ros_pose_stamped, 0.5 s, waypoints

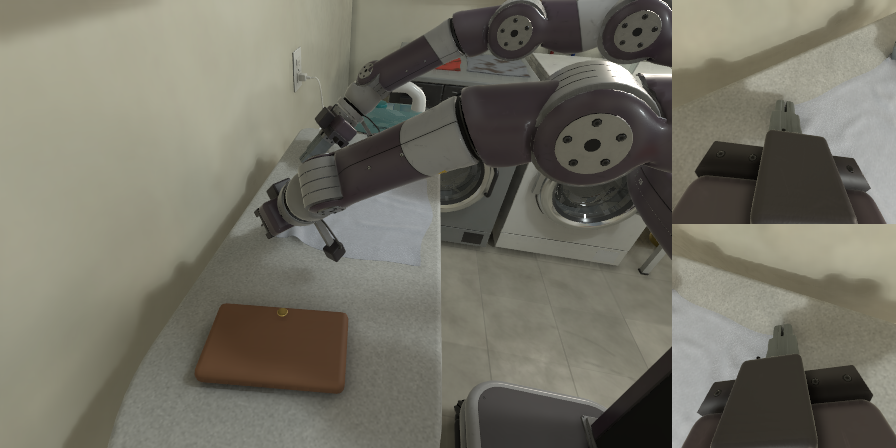R 732 -229 899, 58 36 -73, 51 -86 -2, 2. L 730 12 898, 54 -43 -73, -60 -80 3, 2. Camera 522 494 1314, 15 -77 -62, -98 -21 3
right_pose: {position: {x: 0.7319, y: -0.2288, z: 0.8986}, orientation: {x: -0.897, y: -0.243, z: -0.352, w: 0.108}}
right_gripper: {position: 0.0017}
left_pose: {position: {x: 0.7301, y: 0.0118, z: 0.8985}, orientation: {x: 0.882, y: -0.292, z: 0.347, w: 0.129}}
left_gripper: {position: 0.0017}

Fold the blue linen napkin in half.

right_pose: {position: {x: 0.7154, y: -0.2279, z: 0.9289}, orientation: {x: -0.898, y: -0.244, z: -0.348, w: 0.110}}
right_gripper: {position: 0.0013}
left_pose: {position: {x: 0.7137, y: 0.0103, z: 0.9277}, orientation: {x: 0.882, y: -0.294, z: 0.345, w: 0.128}}
left_gripper: {position: 0.0006}
